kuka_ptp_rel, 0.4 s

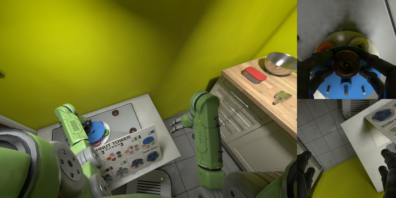R joints -5 -59 94 83 109 161 24, 348 -172 281, 0 0 -100, 0 100 0, 126, tips 18 -74 147, 18 74 147, -18 74 147, -18 -74 147. L joints 43 -18 58 52 143 112 -83, 365 468 86, 0 0 -100, 100 -4 0, 51, tips 18 34 146, 18 -33 146, -18 -34 146, -18 33 146. Torso joints 842. Base. Camera 104 7 879, 58 5 -81, 8 -100 0

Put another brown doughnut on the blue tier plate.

L: PTP_REL {A1 0.06, A2 -0.47, A3 1.10, A4 0.28, A5 -0.67, A6 1.29, A7 -0.73}
L: GRIP(55.2)
